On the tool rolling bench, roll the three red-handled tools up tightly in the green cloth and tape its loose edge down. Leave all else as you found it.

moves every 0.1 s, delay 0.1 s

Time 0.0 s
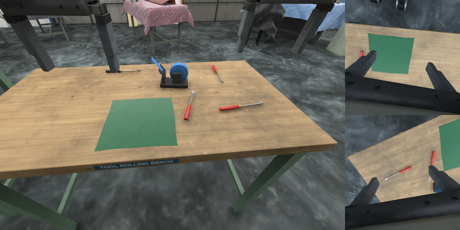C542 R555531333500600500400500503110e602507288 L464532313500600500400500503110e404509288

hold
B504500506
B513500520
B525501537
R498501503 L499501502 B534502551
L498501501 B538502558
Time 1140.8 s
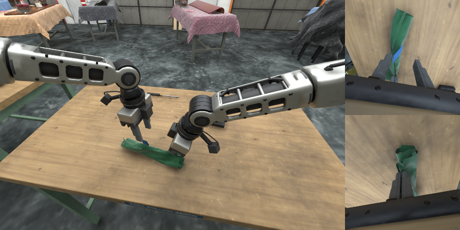C542 R504611323467594511469500405001e585528302 L480600334506600498535500594044e418521301

L503503510501500503500
L503505510501500502500
L504507509501500502500
L503508507501500502500
L502509505501500502500
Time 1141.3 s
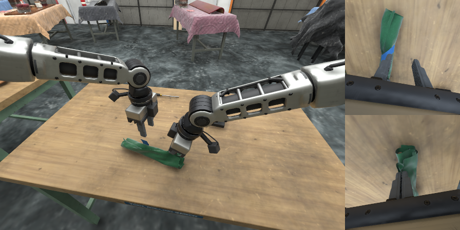C542 R504611323467594511469500405001e585528302 L482603339501600499535500594044e424523304

L501509503
L500509501
L500509501
L500509501e503501501
L500509500
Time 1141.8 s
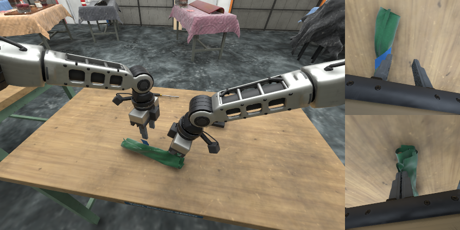C542 R504611323467594511469500405001e585528302 L482608340500600500535500594044e426525305

L500508500
L500505499
hold
L500500500
hold
L500500500
L501501498
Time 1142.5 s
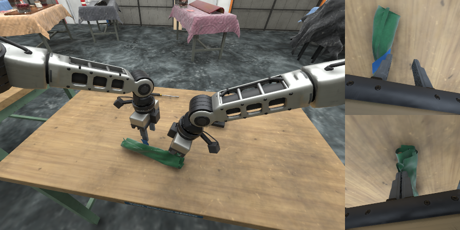C542 R504611323467594511469500405001e585528302 L482610340500600500535500594044e426526305

L502501496
L502501495
L501500495
L500500495
L499501494
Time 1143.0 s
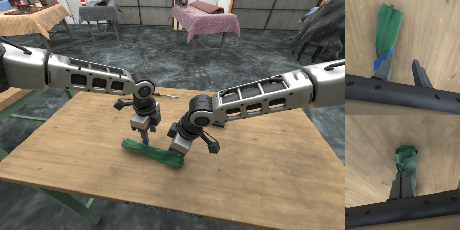C542 R504611323467594511469500405001e585528302 L483610337500600500535500594044e426526305

L498501494
L498500495
L498500494
L497501493
L497501493
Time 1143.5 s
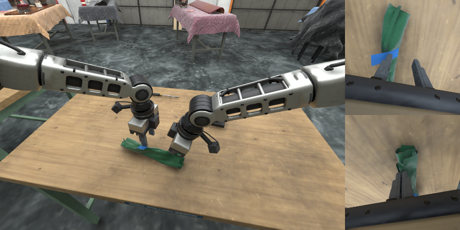C542 R504611323467594511469500405001e585528302 L482611334500600500535500594044e423525304

L497501494
L497500494
L497500494
L498501495
L498501495500500500504
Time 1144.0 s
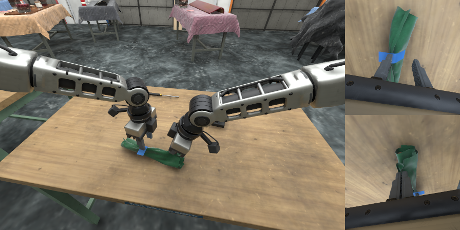C542 R504611323467594511469500405001e585528302 L480611331500600500535500594044e421525303

L498501495
L498501496
L499501497500500500497
L499501497
L499501497
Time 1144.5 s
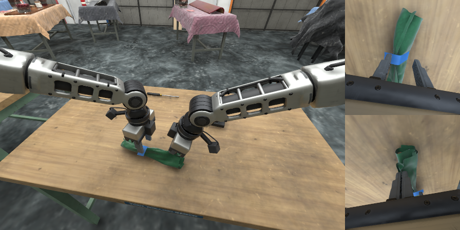C542 R504611323467594511469500405001e585528302 L479611328500600500535500594045e420525302

L499502498
L500503499
L500505499
L500505499
L500505499
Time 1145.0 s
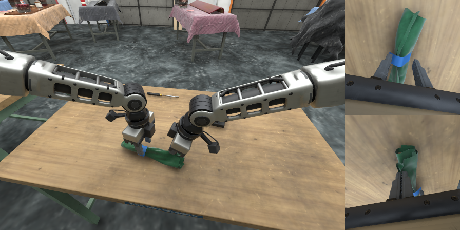C542 R504611323467594511469500405001e585528302 L479613328500600500535500594045e420526302

L500503500
hold
hold
hold
L500501500
L500502500e503498501
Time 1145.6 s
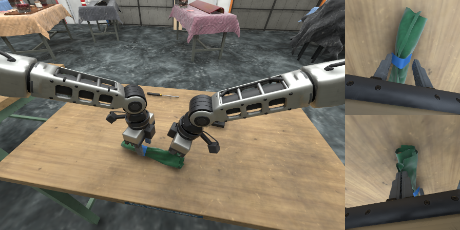C542 R504611323467594511469500405001e585528302 L479614328500600500535500594045e420526302

L501503500
L501503500500500500503
L501504500
L500503501500500500495
L500503500
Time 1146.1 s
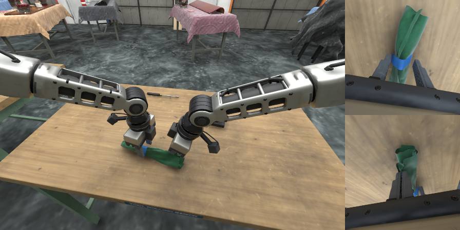C542 R504611323467594511469500405001e585528302 L480616328500600500535500594043e421526303

L501503500
L501504500
L501504499
L500503499
L500502499500500500503
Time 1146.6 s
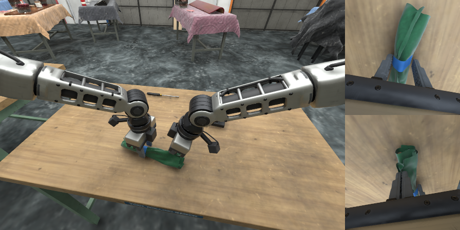C542 R504611323467594511469500405001e585528302 L480618328500600500535500594043e422528303

L500502500
L500501500500500500495
hold
hold
hold
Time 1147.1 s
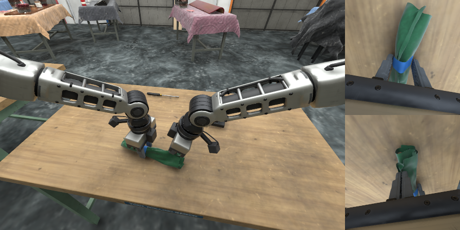C542 R504611323467594511469500405001e585528302 L480618327500600500535500594042e422528303

hold
L500500500500500500496
hold
L500500500500500500496
L499500500
hold
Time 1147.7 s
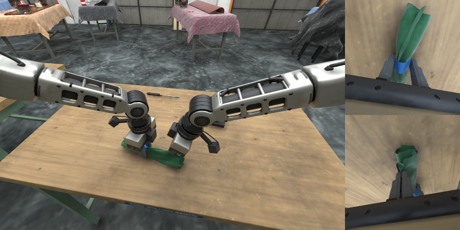C542 R504611323467594511469500405001e585528302 L480618327500600500535500594034e421528303

hold
L500500500500500500496
hold
hold
hold
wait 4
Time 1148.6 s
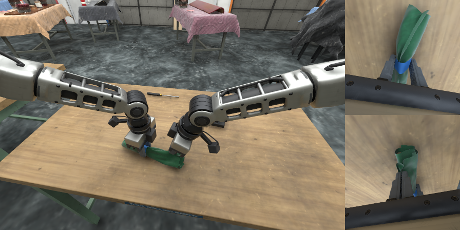C542 R504611323467594511469500405001e585528302 L480618327500600500535500594031e421528303

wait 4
L500500500500500500495
hold
L500501499
hold
hold
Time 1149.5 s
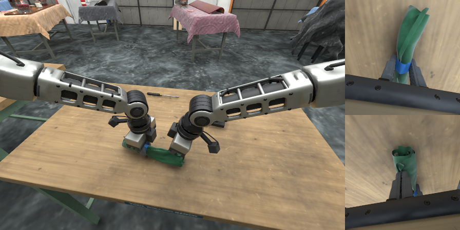C542 R504611323467594511469500405001e585528302 L480618327500600500535500594028e421528303

hold
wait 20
L499501500500500500505
hold
hold
hold
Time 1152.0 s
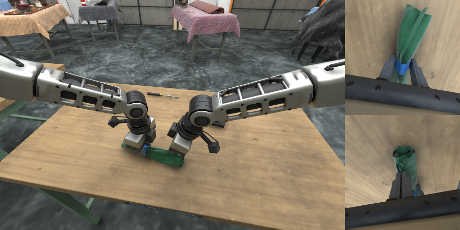C542 R504611323467594511469500405001e585528302 L480619327501600500535500594033e421528303

L500500500500500500504
hold
L501500500500500500504
hold
L500499501
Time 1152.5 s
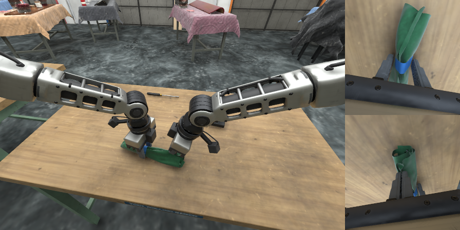C542 R504611323467594511469500405001e585528302 L480619327500600500535500594041e421528303

hold
hold
hold
hold
hold
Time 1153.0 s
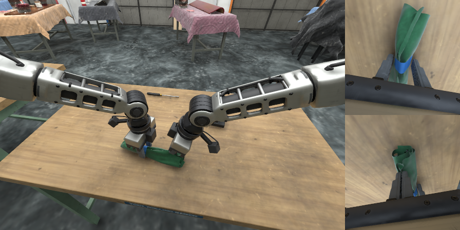C542 R504611323467594511469500405001e585528302 L480618328501600500535500594041e421528303

L500496500
L500492500500500500504
L500490500
L501489499500500500494
L501488499502500499500
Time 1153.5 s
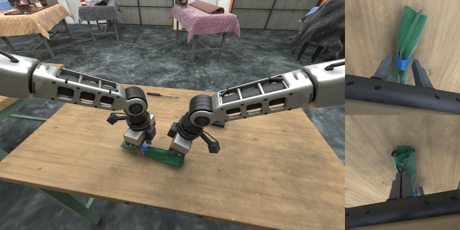C542 R504611323467594511469500405001e585528302 L480614327501600500535499594039e420526303

L500488500504500499497
L499490499505500498500
L498492499505500498489
L498496498506500498500e494493496
L499499498507500498488
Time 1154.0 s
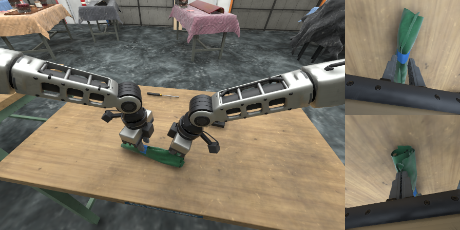C542 R504611323467594511469500405001e585528302 L479609327504599510535489593025e416522300

L500500498507500497500
R500500500 L500500497506500497487
L500500498507500497500
L500500500507500498500
L500501500
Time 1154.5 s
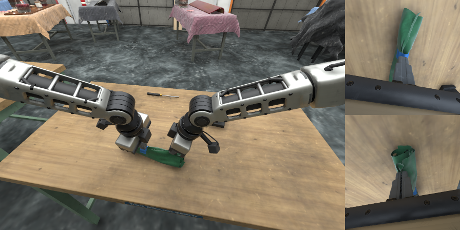C542 R504611323467594511469500405001e585528302 L479609326508597523534475591000e413522298

L500503500501500499500
L500504500
L500505500
L500504501
L500503501
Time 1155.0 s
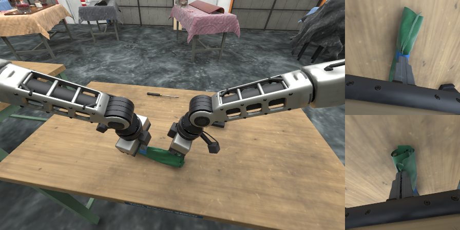C542 R504611323467594511469500405001e585528302 L479611326509597524534474591000e413523298

L500502501
L500502501
L500502500
L501502500
hold
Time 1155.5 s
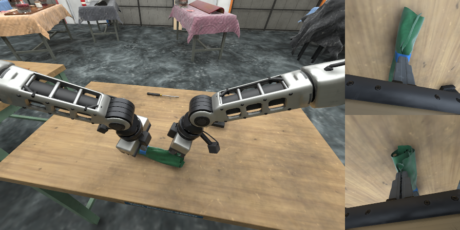C542 R504611323467594511469500405001e585528302 L479613326509597524534474591000e413524299

hold
hold
L500501501
hold
L500501501
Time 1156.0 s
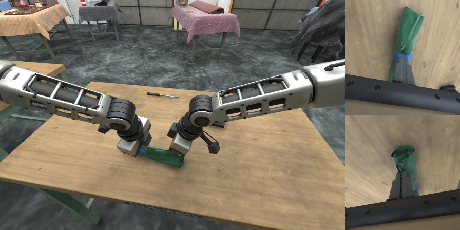C542 R504611323467594511469500405001e585528302 L479613327509597524533474591000e413524299

L500501501
hold
L500501500
hold
hold
hold
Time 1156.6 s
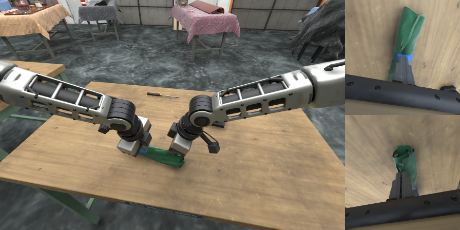C542 R504611323467594511469500405001e585528302 L479613327509597524533474591000e413524299

hold
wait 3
R501500501500499500500
R501500502
R501500503500499500500
R501500503500498500500
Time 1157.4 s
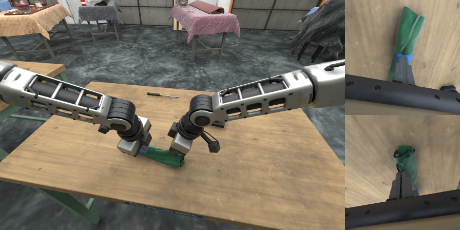C542 R504611323467594510470500405001e586528302 L479613327509597524534474591000e413524299

R501500503
R501500503500499500500
R501501502500498500500
R501501502
R501501502500499500500
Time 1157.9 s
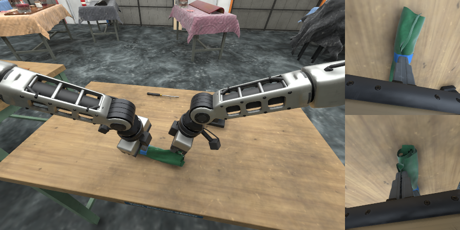C542 R505611325467594509473500404001e586529301 L479613327509597524534474591000e413524299

R500502502500498500500
R500502502
R501501502500499500500
R501501501500499500500
hold
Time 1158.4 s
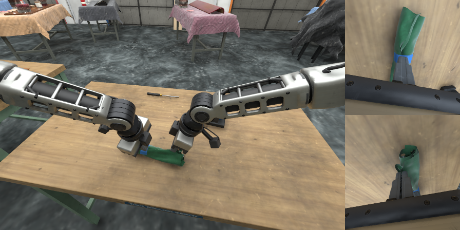C542 R505612326467594509476500403001e586530302 L479613327509597524534474591000e413524299

hold
hold
R500501501
hold
R500502501
R500502501500500500507
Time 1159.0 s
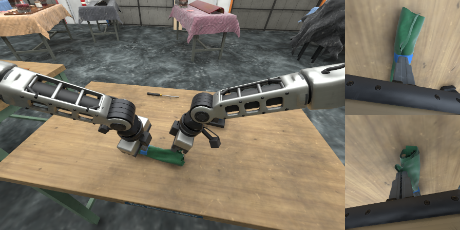C542 R505613326467594508476500403001e586531302 L479613327509597524534474591000e413524299

R501502502
R501501503500500500510
R502501504
R502500504
R501500503
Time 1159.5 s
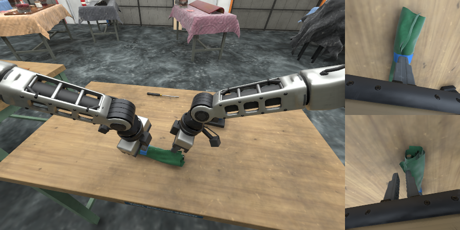C542 R506613328467594508476500403015e586531302 L479613327509597524533474591000e413524299

hold
hold
R500499500500500500503
R500498500
R501497501
R501496500
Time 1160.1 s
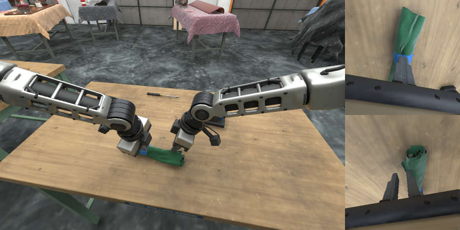C542 R506613328467594508476500403018e586531301 L479613327509597524533474591000e413524299

R501495499
R502495499
R502494500500500500503
R502494500500501501500
R502493499501501503500e506494497
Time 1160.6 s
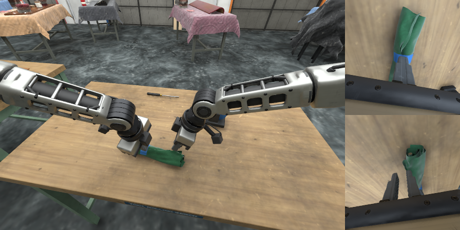C542 R507610328466594508476500403021e588530301 L479613327509597524533474591000e413524299

R502492499501501503500
R503492498501502503500
R503492497501502503500
R503492496501502504503
R503492496501502504500
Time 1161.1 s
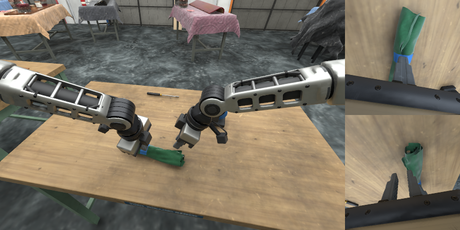C542 R508605327461591511473500404023e593526298 L479613327509597524534474591000e413524299

R504493496501501503500
R503495498
hold
hold
hold
